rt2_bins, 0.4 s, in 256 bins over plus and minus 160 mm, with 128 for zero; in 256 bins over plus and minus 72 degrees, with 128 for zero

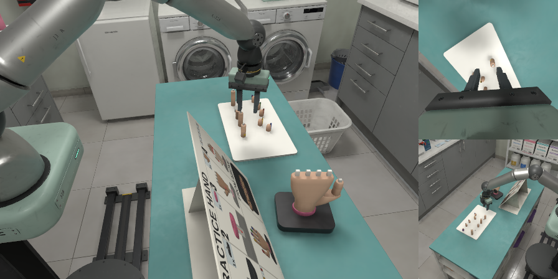R 631 247 136, 1 0 -100, -91 41 -1, 38. Base. Camera 448 -473 623, 6 77 -64, 99 -12 -5

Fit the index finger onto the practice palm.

0 122 142 92 128 129 118 167 128 128 128
